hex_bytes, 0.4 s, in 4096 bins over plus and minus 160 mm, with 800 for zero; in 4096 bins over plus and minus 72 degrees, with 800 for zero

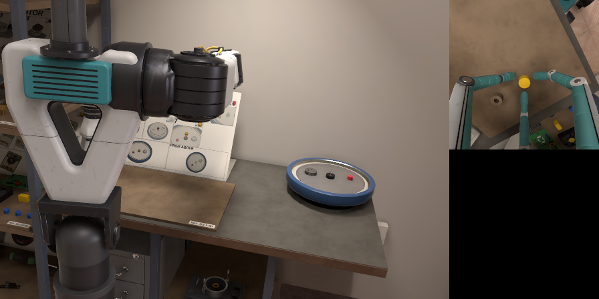R -332 605 1149, 0 100 0, -97 0 -23, 38, tips 0 -25 199, 22 13 200, -22 13 200. Base. Camera 633, 3 38 92, 100 -8 0

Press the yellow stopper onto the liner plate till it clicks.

8047FF81F800800800CD780081A8007E97E78008287E7801800800800
